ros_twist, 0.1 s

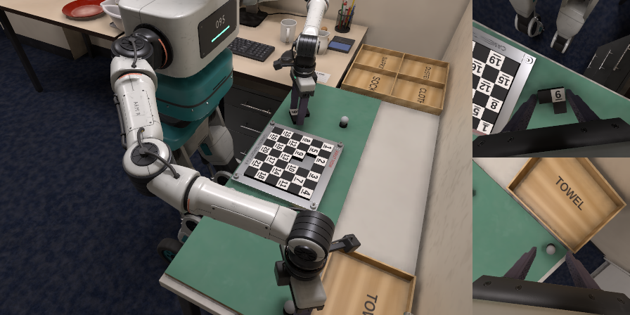R 562 -467 74, 0 0 -100, 57 -82 0, 76. L 346 173 34, 0 0 -100, -56 83 0, 77. Base. Camera 586 -760 788, -32 62 -72, 89 45 -1

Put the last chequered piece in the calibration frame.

right_twist: {linear: {x: 0.000, y: 0.000, z: 0.000}, angular: {x: 0.00, y: 0.00, z: 0.00}}
right_gripper: {position: 0.076}
left_twist: {linear: {x: 0.000, y: 0.000, z: 0.000}, angular: {x: 0.00, y: 0.00, z: 0.00}}
left_gripper: {position: 0.061}
cmd_vel: {linear: {x: 0.000, y: 0.000}, angular: {z: 0.00}}
